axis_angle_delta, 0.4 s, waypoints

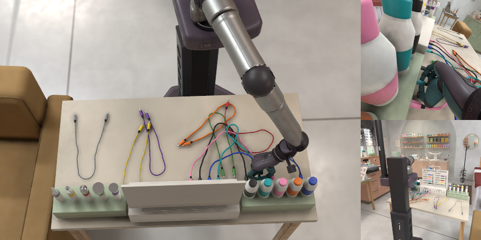R 568 84 830, 34 -9 -94, -26 -97 0, 0, tips 14 35 106, 19 57 108, 6 45 63, -10 43 55, -22 42 50. Base. Camera 1097 -319 2581, -44 8 -90, 22 98 -1

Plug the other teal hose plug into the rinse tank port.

position: 0.0 0.1 0.0; rotation: -0.10 -0.67 0.73 0.6; gripper: 0.1; thumb: 0.6 2.0 -1.3; index: 0.4 -2.0 -1.4; middle: 0.0 0.1 -0.1; ring: 0.0 0.0 0.0; little: 0.0 0.0 0.0
base: 0.1 0.0 0.0
